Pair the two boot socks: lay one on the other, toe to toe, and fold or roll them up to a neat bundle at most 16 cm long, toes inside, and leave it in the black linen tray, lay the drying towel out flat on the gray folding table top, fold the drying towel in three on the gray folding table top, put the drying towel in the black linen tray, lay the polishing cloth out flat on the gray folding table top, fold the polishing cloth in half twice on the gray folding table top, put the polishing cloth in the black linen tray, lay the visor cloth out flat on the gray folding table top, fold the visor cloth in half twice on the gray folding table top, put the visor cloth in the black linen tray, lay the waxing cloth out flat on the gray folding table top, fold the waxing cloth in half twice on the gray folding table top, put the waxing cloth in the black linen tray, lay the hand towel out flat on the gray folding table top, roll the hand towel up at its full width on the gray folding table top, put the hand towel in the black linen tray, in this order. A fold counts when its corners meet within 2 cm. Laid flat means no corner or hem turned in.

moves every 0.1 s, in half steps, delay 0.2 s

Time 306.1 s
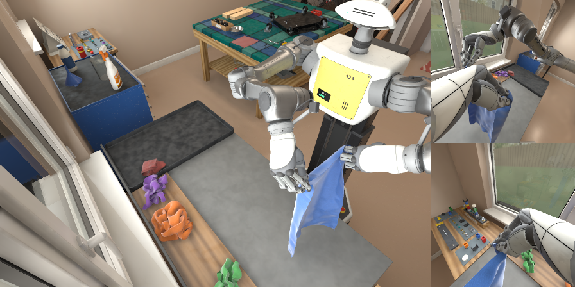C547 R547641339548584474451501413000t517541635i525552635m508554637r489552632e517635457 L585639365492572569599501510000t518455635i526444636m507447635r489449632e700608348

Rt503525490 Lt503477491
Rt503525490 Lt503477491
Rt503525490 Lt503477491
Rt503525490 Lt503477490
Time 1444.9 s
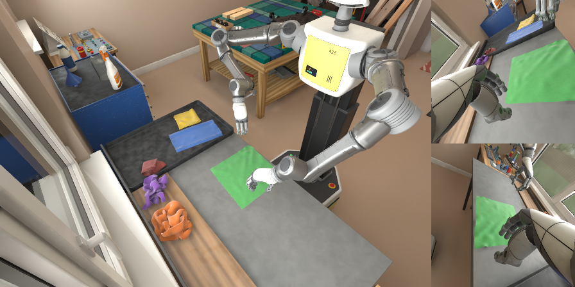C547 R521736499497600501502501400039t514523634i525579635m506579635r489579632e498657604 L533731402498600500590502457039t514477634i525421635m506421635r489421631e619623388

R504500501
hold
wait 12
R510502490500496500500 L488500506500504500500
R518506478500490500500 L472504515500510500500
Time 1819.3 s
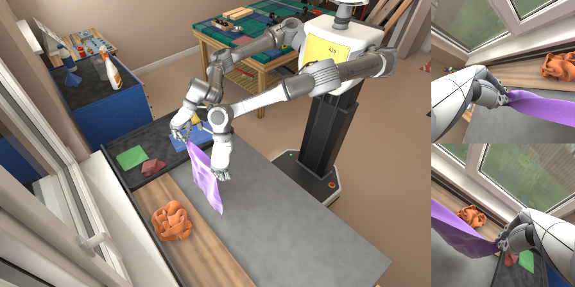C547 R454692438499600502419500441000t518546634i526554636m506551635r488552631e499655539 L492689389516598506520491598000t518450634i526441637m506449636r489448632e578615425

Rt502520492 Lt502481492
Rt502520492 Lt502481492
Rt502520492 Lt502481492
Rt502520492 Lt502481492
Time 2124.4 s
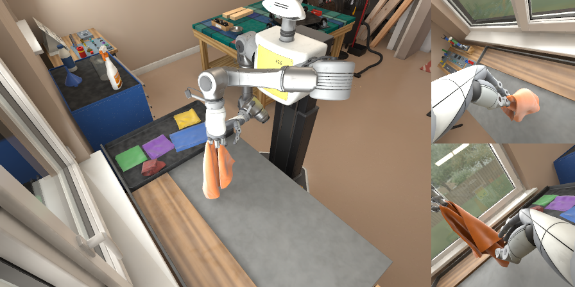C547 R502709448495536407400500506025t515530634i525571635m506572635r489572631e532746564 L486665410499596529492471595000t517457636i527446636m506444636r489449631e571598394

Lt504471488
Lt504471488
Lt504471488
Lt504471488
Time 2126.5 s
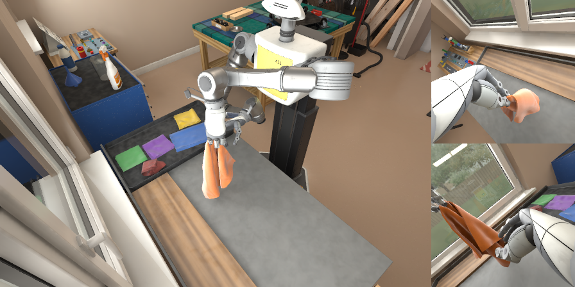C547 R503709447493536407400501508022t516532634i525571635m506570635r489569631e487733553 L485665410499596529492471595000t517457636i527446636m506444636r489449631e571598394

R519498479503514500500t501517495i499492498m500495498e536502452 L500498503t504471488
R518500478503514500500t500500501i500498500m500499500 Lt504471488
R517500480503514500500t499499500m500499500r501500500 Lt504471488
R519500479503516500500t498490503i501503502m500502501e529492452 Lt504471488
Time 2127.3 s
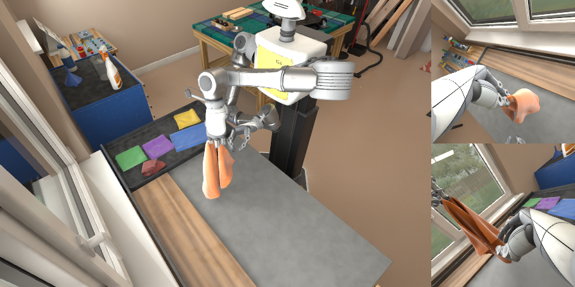C547 R510710438473540412404501530017t516535634i525568636m506567635r489569631e502733533 L486665410499596529492471595000t517457636i527446636m506444636r489449631e571597394

R508504474502514497500 Lt504471488
R502504480502512497500 Lt504471488
R495504482503510500500e509488477 Lt504471488
R487504484e487484481 Lt504471488
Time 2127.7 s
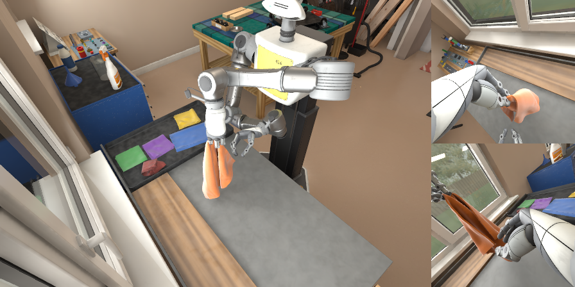C547 R512711431464541416408501540018t516533634i525568636m506568635r489569631e506729524 L486665410499596529492471595000t517457636i527446636m506444636r489449631e570597394

R483504483e474482484 Lt504471488
R477504484e468482487 Lt504471488
R477502484e468480487 Lt504471488
R479500485e470480487 Lt504471488
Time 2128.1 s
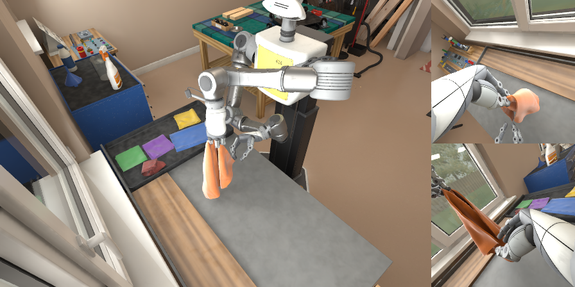C547 R509712427460543419410500544018t516533634i525568636m506568635r489569631e505726519 L486665410499596529492471595000t517457636i527446636m506444636r489449631e570597394

R480500486e475482490 Lt504471488
R484500489e480484491 Lt504471488
R487498494 Lt504471488
R494498498e489492495 Lt504471488
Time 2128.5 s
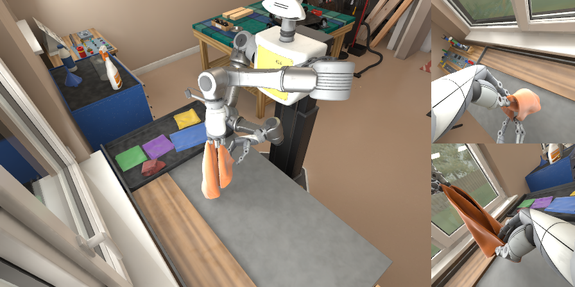C547 R505713423460543419410500544018t516533634i525568636m506568635r489569631e499722517 L486665410499596529492471595000t517457636i527446636m506444636r489449631e571597394

Lt504471488
Lt504471488
Lt504471488
Lt504471488
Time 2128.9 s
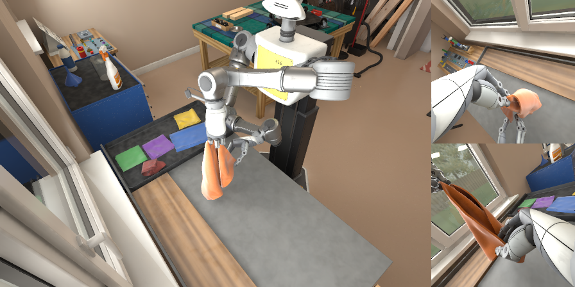C547 R503713421460543419410500544018t516533634i525568636m506568635r489569631e497721516 L486665410499596529492471595000t517457636i527446636m506444636r489449631e571597394

Lt504471488
Lt504471488
Lt504471488
Lt504471488
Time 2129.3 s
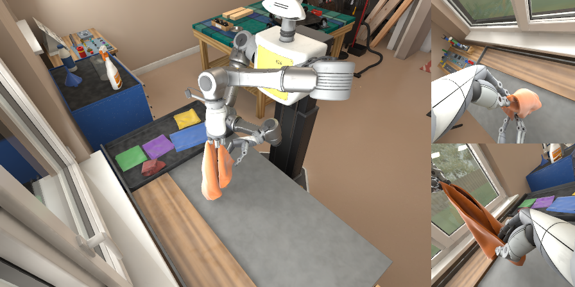C547 R503713422460543419410500544018t516533634i525568636m506568635r489569631e497721516 L486665410499596529492471595000t517457636i527446636m506444636r489449631e571597394

Lt504471488
Lt504471488
Lt504471488
Lt504471488
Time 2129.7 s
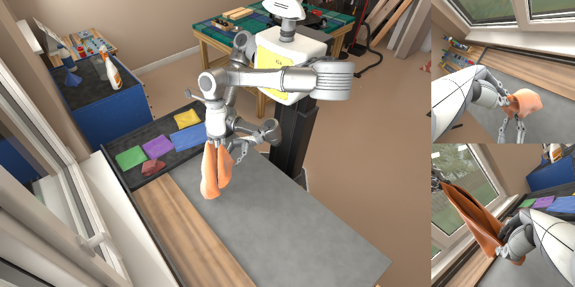C547 R503713422460543419410500544018t516533634i525568636m506568635r489569631e497721516 L486665410499596529492471595000t517457636i527446636m506444636r489449631e571597394

Lt504471488
Lt504471488
Lt504471488
Lt504471488
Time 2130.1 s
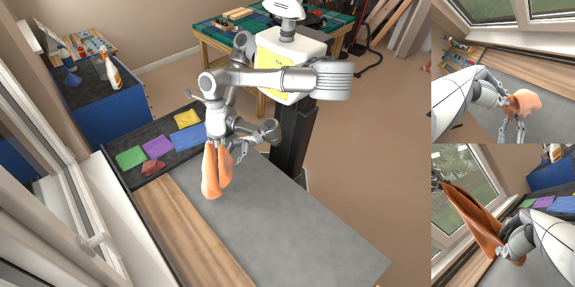C547 R503713422460543419410500544018t516533634i525568636m506568635r489569631e497721516 L486665410499596529492471595000t517457636i527446636m506444636r489449631e571597394

Lt504471488
Lt504471488
Lt504471488
Lt504471488
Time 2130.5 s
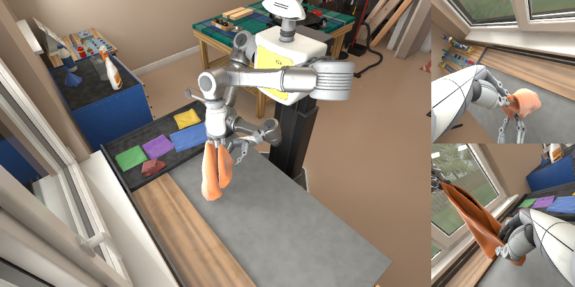C547 R503713422460543419410500544018t516533634i525568636m506568635r489569631e497721516 L486665410499596529492471595000t517457636i527446636m506444636r489449631e571597394

Lt504471488
Lt504471488
Lt504471488
Lt504471488
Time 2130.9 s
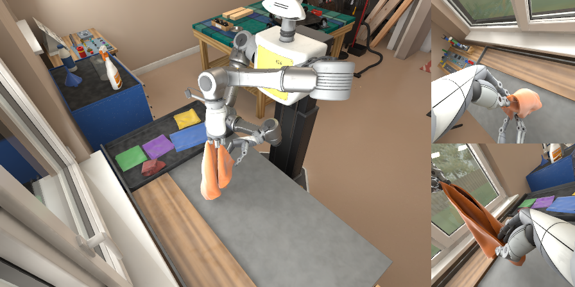C547 R503713422460543419410500544018t516533634i525568636m506568635r489569631e497721516 L486665410499596529492471595000t517457636i527446636m506444636r489449631e571597394

Lt504471488
Lt504471488
Lt504471488
Lt504471488
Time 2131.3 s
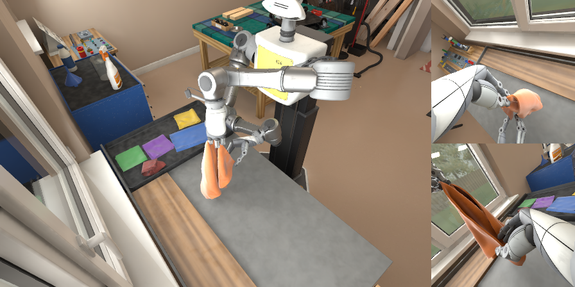C547 R503713422460543419410500544018t516533634i525568636m506568635r489569631e497721516 L486665410499596529492471595000t517457636i527446636m506444636r489449631e571597394

Lt504471488
Lt504471488
Lt504471488
Lt504471488
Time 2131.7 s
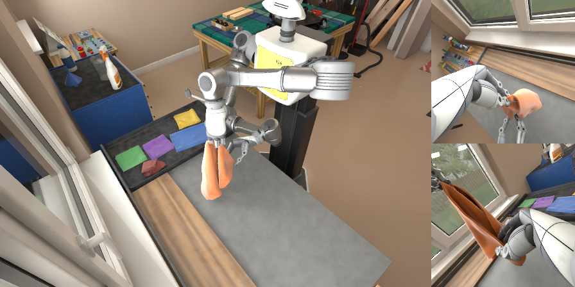C547 R503713422460543419410500544018t516533634i525568636m506568635r489569631e497721516 L486665410499596529492471595000t517457636i527446636m506444636r489449631e571597394

Lt504471488
Lt504471488
Lt504471488
Lt504471488
R497498500e491492496 Lt504471488
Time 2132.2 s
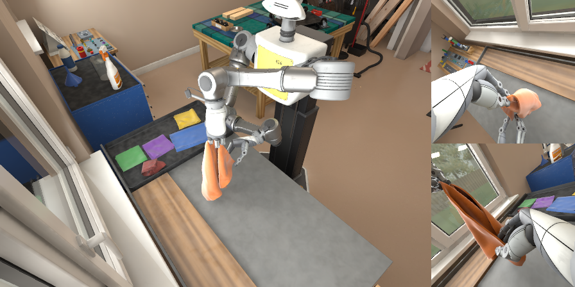C547 R503713422460543419410500544018t516533634i525568636m506568635r489569631e497721516 L486665410499596529492471595000t517457636i527446636m506444636r489449631e571597394

R496498499 Lt504471488
Lt504471488
Lt504471488
Lt504471488
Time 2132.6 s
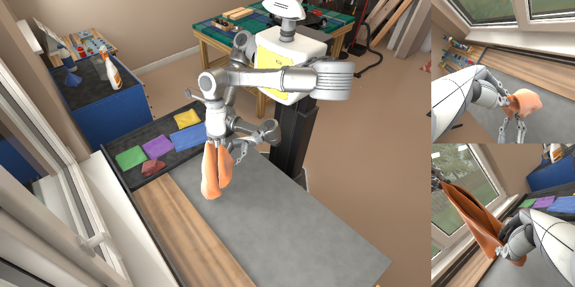C547 R502713421460543419410500544018t516533634i525568636m506568635r489569631e496720515 L486665410499596529492471595000t517457636i527446636m506444636r489449631e571597394

Lt504471488
Lt504471488
Lt504471488
Lt504471488
Lt504471488
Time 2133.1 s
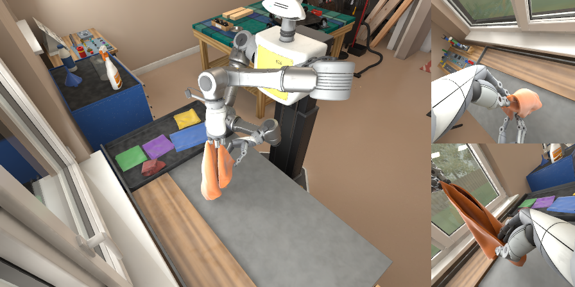C547 R502713421460543419410500544018t516533634i525568636m506568635r489569631e496720515 L486665410499596529492471595000t517457636i527446636m506444636r489449631e571597394

Rt500502500i500498500r500499500 Lt504471488
Rt501505500i500494500m500496500r500496500 Lt504471488
Rt501506500i500493500r500495500 Lt504471488
Rt501505500i500493499m500495500r500495500 Lt504471488
Rt501505500i500493499m500495500r500495500 Lt504471488
Rt501505500i500494500m500495500r500495500 Lt504471488
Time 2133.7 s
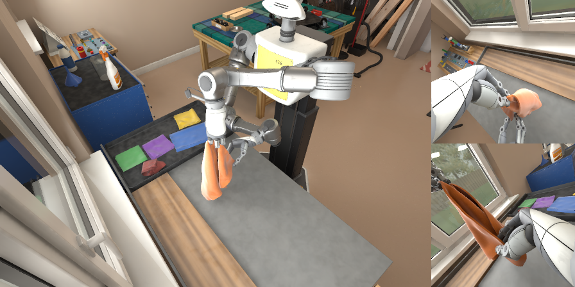C547 R502713421460543419410500544010t516537635i525563636m506565635r489565631e496720515 L486665410499596529492471595000t517457636i527446636m506444636r489449631e571597394

Rt501505500i500495500m500495500r500495500 Lt504471488
Rt501506500i499494499m500495500r500495500 Lt504471488
Rt501507499i499493498m500495500r500495500 Lt504471488
Rt501503499m500494499r500495500 Lt504471488
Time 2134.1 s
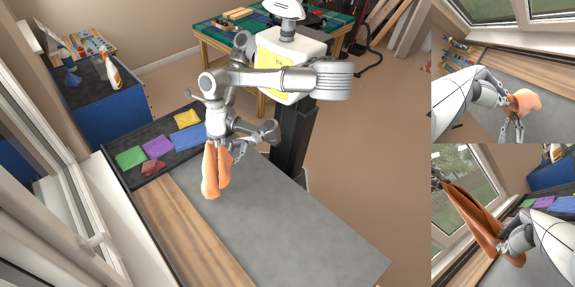C547 R502713421460543419410500544002t517541635i526558636m506559635r489559631e496720515 L486665410499596529492471595000t517457636i527446636m506444636r489449631e571597394

Ri499496499m500493499r500495500 Lt504471488
Rt501510497i498495498m500497498 Lt504471488
Rt502516496i497493498m499498498 Lt504471488
Rt502518495i498492497m499497497 Lt504471488
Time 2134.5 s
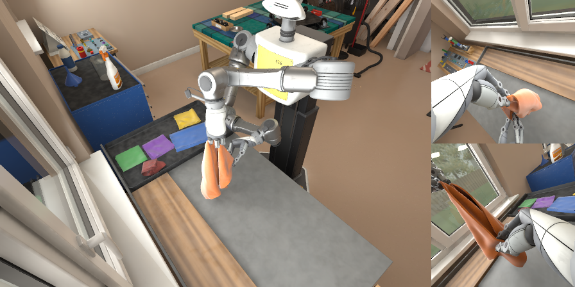C547 R502713421460543419410500544001t517539636i526556636m507556636r489553632e496720515 L486665410499596529492471595000t517457636i527446636m506444636r489449631e571597394

Rt502517495 Lt504471488
Rt502516495m500496498 Lt504471488
Rt502519494i497489496m500495498 Lt504471488
Rt503526490i496485494m500493496 Lt504471488
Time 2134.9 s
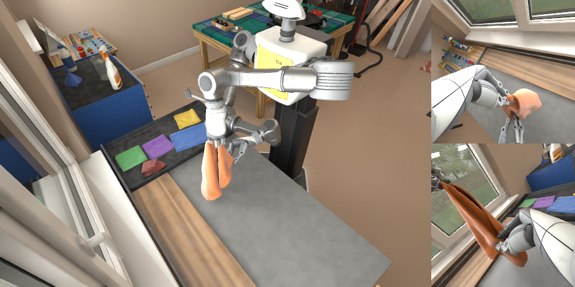C547 R502713421460543419410500544000t517541636i526558637m506557636r489551632e496720515 L486665410499596529492471595000t517457636i527446636m506444636r489449631e571597394

Rt503528489i495484494m500492496 Lt504471488
Rt503528489 Lt504471488
Rt503528488i495484493m499492496 Lt504471488
Rt504529488i496483493 Lt504471488
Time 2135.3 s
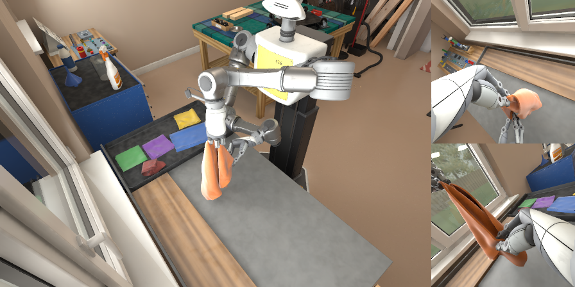C547 R502713421460543419410500544000t517542636i527557637m507557636r489551632e496720515 L486665410499596529492471595000t517457636i527446636m506444636r489449631e571597394

Rt503529488 Lt504471488
Rt503528489 Lt504471488
Rt503528489 Lt504471488
Rt503528489 Lt504471488
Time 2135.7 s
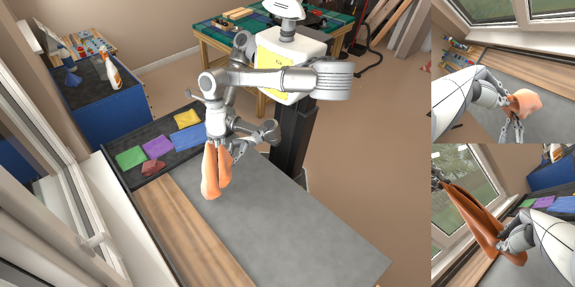C547 R502713421460543419410500544000t517543635i526558637m507556636r489551632e496720515 L486665410499596529492471595000t517457636i527446636m506444636r489449631e571597394

Rt503527489 Lt504471488
Rt503527489 Lt504471488
R497496505500498500500t503527489e487494501 L500498503t504471488
R487494508501494498500t503527489e468490507 L498500499500502500500t504471488
R475490514503488500500t503527489e446484518 L496504495498504499500t504471488
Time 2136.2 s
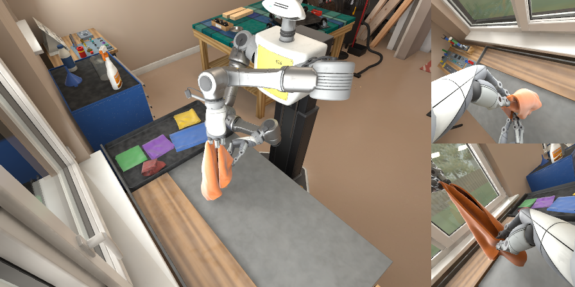C547 R502713421460543419410500544000t517543636i526558637m507557636r489551632e496720515 L486665410499596529492471595000t517457636i527446636m506444636r489449631e571597394

R461484521504480498500t503527489e424478532 L493506493496508499500t504471488
R454482527507474497500t503527489 L491508491496510499500t504471488
R454480527507474497500t503527489 L494508491497508500500t504471488
R458480525506474499500t503527489e429480556 L496508492496508502500t504471488
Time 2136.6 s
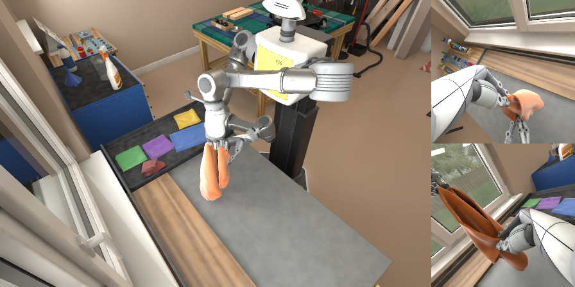C547 R498712423468545416407500536000t517543636i526558637m507557636r489551632e486717519 L485666408500596528495472596000t517457636i527446636m506444636r489449631e570598394

R460478523506474499500t503528488 L497510493496508502500t504471488
R460476523506474499500t503528488 L497510498497510500500t504471488
R460476523508474499500t503528488e438466554 L497510500496510499500t504471488
R460476523513476499500t503528488 L498510503494510501500t504471488
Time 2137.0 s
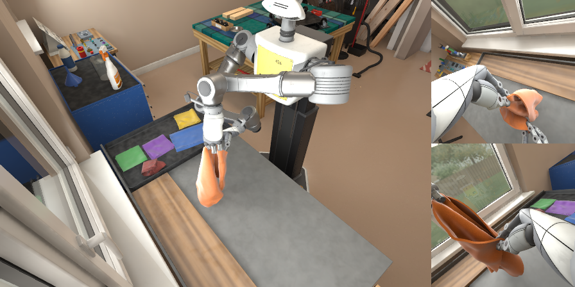C547 R490709427483549414402500520000t517543636i526558637m507556636r489551632e470713530 L484668406501597526501474597000t517457636i527446636m506444636r489449631e570600393

R462474520516478499500t503528488 L499512504496508502500t504471488
R463472518517480500500t503528488 L501514506496508502500t504471488
R465470519517480500500t503528488e449446535 L501516506494510501500t504471488
R465470519519480501500t503528488 L498516506494510501500t504471488
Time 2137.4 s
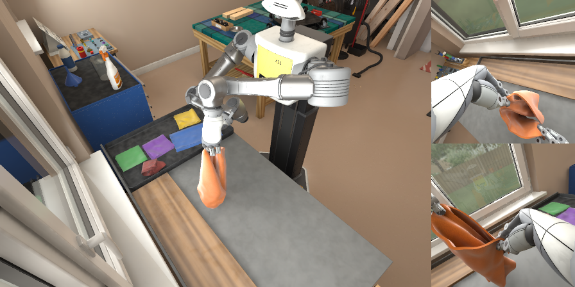C547 R481704432501557418400501500000t517543636i526558637m507556636r489551632e458705540 L483671405503597523508477597000t517457636i527446636m506445636r489449631e570601392

R465468519519480501500t503528488 L497516508496510502500t504471488
R465468519519480501500t503528488 L499516509496510502500t504471488
R467468519519480501500t503528488 L498518506494510501500t504471488
R471468517519480501500t503528488e463434528 L497518508494508501500t504471488
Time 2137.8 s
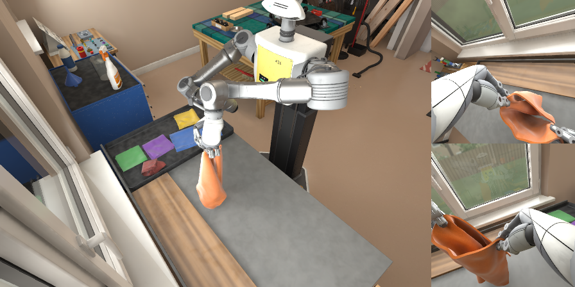C547 R474698435512567427401501485000t517543636i526558637m507556636r489551632e448694547 L482675406504598519515480597000t517457636i527446636m506445636r489449631e569603392

R472470515517480500500t503528488 L498518510497508500500t504471488
R474468513517480500500t503528488 L498518510496510502500t504471488
R475468514519480501500t503528488 L498520510496510502500t504471488
R478468514519482501500t503528488 L496520509496510502500t504471488
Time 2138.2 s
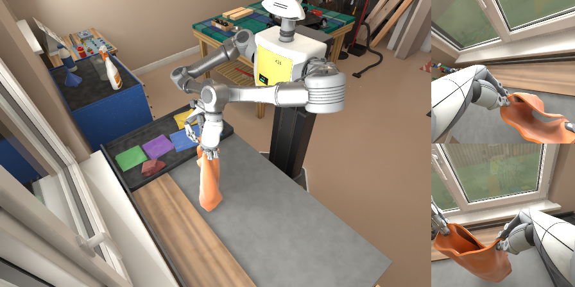C547 R468693439521576439404503471000t517543636i526558637m507556636r489551632e441681553 L481679407505599516522484596000t517457636i527446636m506445636r489449631e567605391

R482466512520482499500t503528488 L496520509494510501500t504471488
R486466512520482502500t503528488 L496520512494510501500t504471488e485508504
R491466513521482505500t503528488 L498520513496510502500t504471488
R494468513521484508500t503528488 L497518515495510504500t504471488
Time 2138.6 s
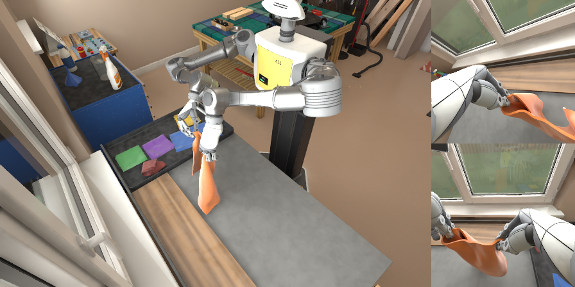C547 R464687442529584454409508459000t517543636i526557637m507556636r489551632e436669556 L480684409505599512529487595000t517457636i527446636m506445636r489449631e566608391

R493466510521486508500t503528488 L499516516495510504500t504471488
R494468508523486509500t503528488 L497518518495512504500t504471488
R494468508523486509500t503528488e499442480 L497520518495512504500t504471488
R495468507521486508500t503528488 L499520519496510502500t504471488
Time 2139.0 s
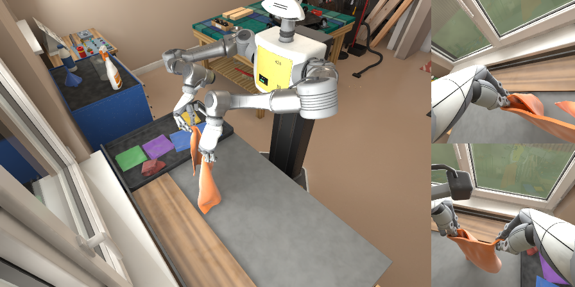C547 R461681445529591470414511450000t517543636i526557637m507556636r489551632e434656555 L479688412504600508536491593000t517457636i527446636m506445636r489449631e564609391

R497468508521486508500t503528488 L500520522496510502500t504471488
R500468507522486510500t503528488 L498522523495510504500t504471488
R499466504522486510500t503528488 L497520525495510504500t504471488
R499468504521486508500t503528489 L499520526495510504500t504471488
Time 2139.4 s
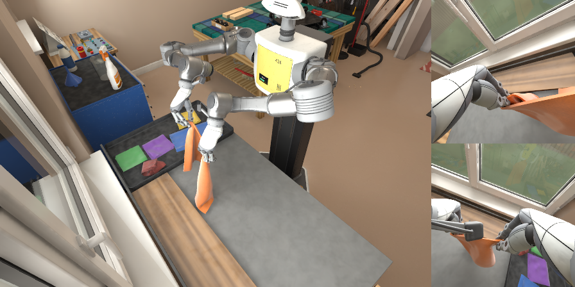C547 R460675447525596488419515443000t517543636i526557637m507556636r489551632e434645551 L478693415503600504544495590000t517456636i527446636m506445636r489449631e561612391

R498466503521488508500t503527489 L500520524495512504500t504471488
R498468503520488509500t503527489 L500520522496510502500t504471488
R499472502517490507500t503527489 L500516517496508502500t504471489
R499478502509492504500t503527489 L502514511497506500500t504471489
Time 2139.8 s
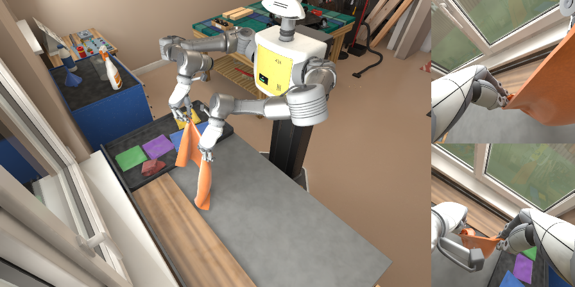C547 R459669449519598506424519438000t517544635i526559637m507557636r489551632e436635545 L477697420501600500551500586000t517456636i527446636m506445636r489449631e558615391

R498484503t503527489 L504510505t504471489
Rt503526489 Lt504471488
Rt503526488 Lt504471488m500509495
Rt503526488 L506506499t504471488
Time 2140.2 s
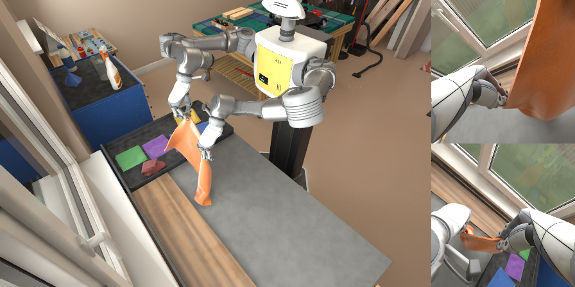C547 R459666449515598516427522435000t517544635i527560637m506557635r489551632e438631541 L476699423500600499555501584000t517456636i527446636m506444636r489449631e556616392

Rt503526489 Lt503471488
Rt503527489 L507506497t503473489i495514494m500508496r500499501
R498490503500502500500t503527489 L510502492t501487494i497503498m500499497r500491502
Rt503527489 L516498484499502502500t498509498i499487500m501483500r500478502
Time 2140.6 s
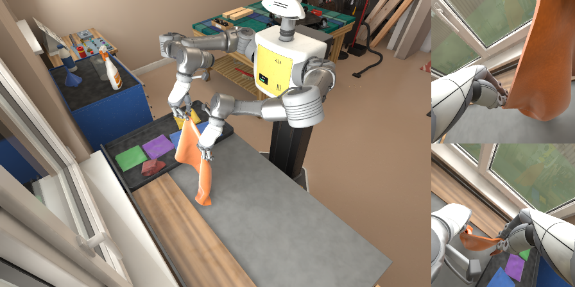C547 R459666449515598516427522435000t517544635i527560637m506556635r489551632e438631541 L476699423500600499555501584000t517456636i527445636m506444636r489449631e555616392

Rt503526489 L523492477503504507500t497519499i499482500m500480500r500475501
R499492504499500502500t503526489 L531490473506506509500t496526499i499480498m500482499r500484499
Rt503527489 L534486475509508511500t497520499i499485499m500490499r500491498e570502473
Rt503527489 L535484478508508513500t499508499i499493499
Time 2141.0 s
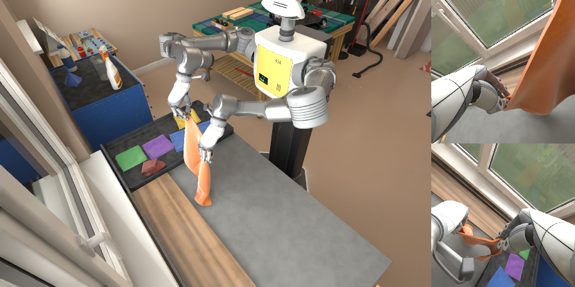C547 R459666449515598516427522436000t517544635i526559637m506557635r489551632e438630541 L478698421498600500555501583012t517461634i526435636m507431636r489430633e560616390

R502498501t503527489 L533484481508506513500t500501500i500499500m500499500
Rt503527489 L531490483509506511500t500498501
Rt503526489 L530496485512508514500
Rt503526489 L529502486516508516500
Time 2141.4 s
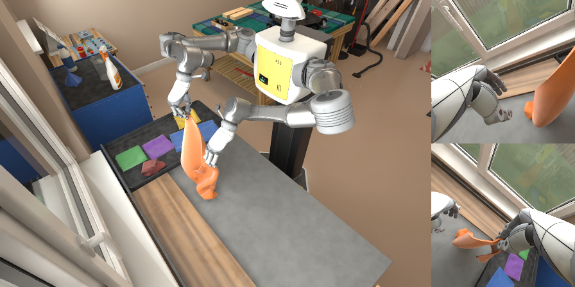C547 R459665449515598516427521435000t517544635i526559637m506557635r489551632e438631541 L485695416489599506560502580042t514479633i525421635m506421635r489421631e576617384

Rt503527489 L531506487519506518500t500499500
Rt503527489 L531510487519506521500
Rt503527489 L531514487519508521500
Rt503526489 L531516487519508518500
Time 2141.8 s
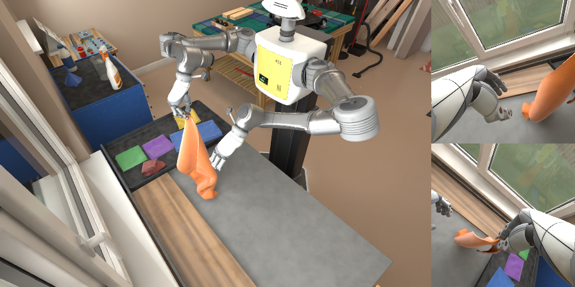C547 R459665449515598516427521435000t517544635i526559637m506557635r489551632e438631541 L491695413479596517564501577040t514478634i525422635m506421635r489421631e592622381

Rt503526489 L531520487519506518500
Rt503526489 L530526489518506520500
Rt503527489 L529530493519508521500
Rt503527489 L529534496521508519500
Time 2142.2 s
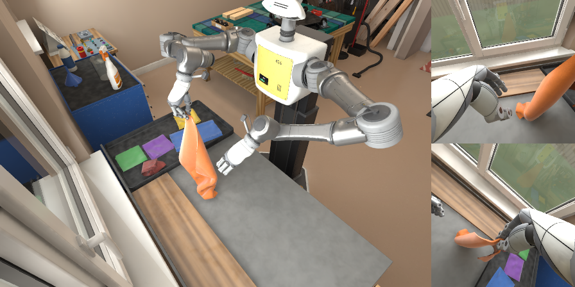C547 R459665449515598516427521435000t517544635i526559637m506557635r489551632e438631541 L497699410467589531568500573039t514477634i525422635m506422635r489421631e609629380

Rt503526489 L529536496521506519500
Rt503526489 L528536498518506520500
Rt503527489 L524532497514506515500
Rt503527489 L517524500510504510500
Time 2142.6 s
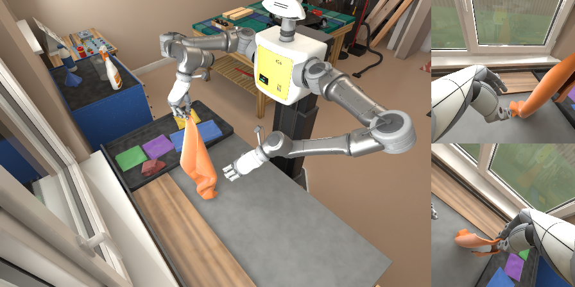C547 R459665449515598516427521435000t517544635i526559637m506557635r489551632e438631541 L503705409457579544572500570039t514477634i525422635m506422635r489421631e622638381

Rt503527489 L507512500
R499498504t503526489 L502502501503500502500
Rt503526489
Rt503527489
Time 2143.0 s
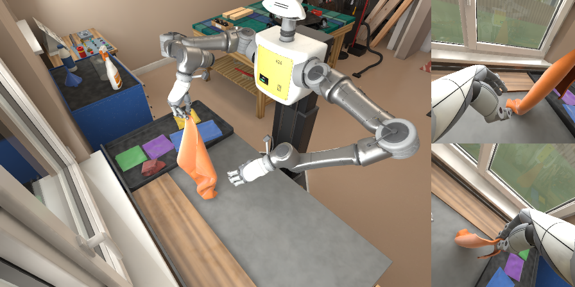C547 R459665449515598516427521435000t517544635i526559637m506557635r489551632e438631541 L507711408453572551574501568039t514477634i525422635m506422635r489421631e629646383

Rt503527489
Rt503527489
Rt503526489
Rt503526489
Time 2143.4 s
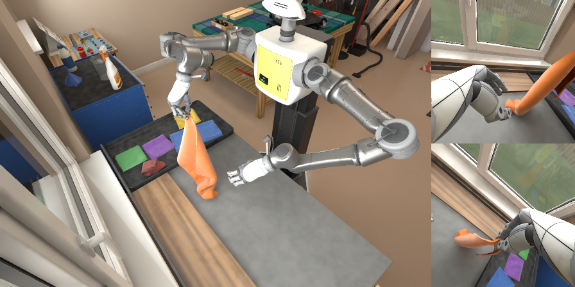C547 R459665449515598516427521435000t517544635i526559637m506557635r489551632e438631541 L507711408452571551574501568039t514477634i525422635m506422635r489421631e629646383

Rt503526489
Rt503527489
Rt503527489
Rt503526489
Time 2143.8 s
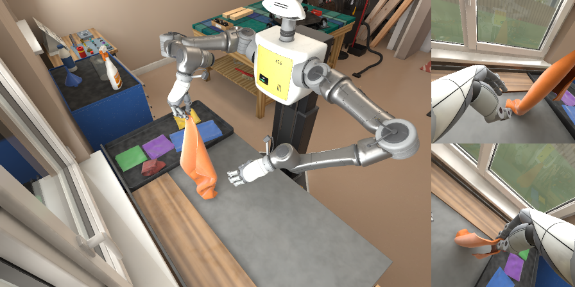C547 R459665449515598516427521435000t517544635i526559637m506557635r489551632e438631541 L507711408452571551574501568039t514477634i525422635m506422635r489421631e629646383

Rt503526489
Rt503526489
Rt503527489
Rt503527489
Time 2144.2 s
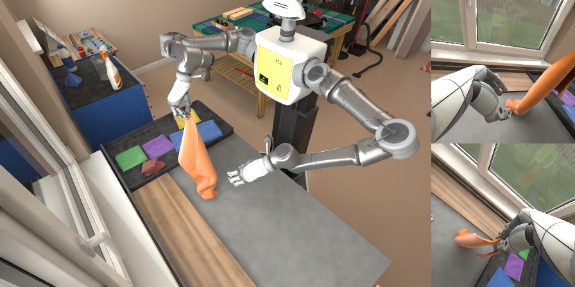C547 R459665449515598516427521435000t517544635i526559637m506557635r489551632e438631541 L507711408452571551574501568039t514477634i525422635m506422635r489421631e629646383

Rt503526489
Rt503526489
Rt503526489
Rt503527489
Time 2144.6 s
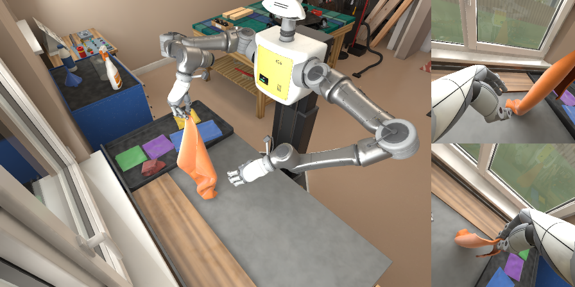C547 R459665449515598516427521435000t517544635i526559637m506557635r489551632e438631541 L507711408452571551574501568039t514477634i525422635m506422635r489421631e629646383

Rt503527489
Rt503526489
Rt503526489
Rt503526489
